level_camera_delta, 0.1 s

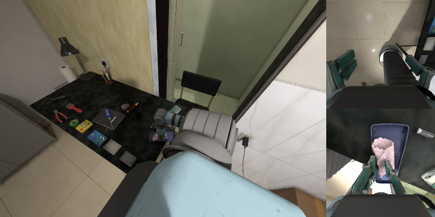R -11 701 363, 0 100 0, 2 0 100, 22. L -567 440 4, 0 100 0, 50 0 87, 120. Camera 740, 0 75 66, 100 0 0

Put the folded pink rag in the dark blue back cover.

R500491495500500500503 L500500500
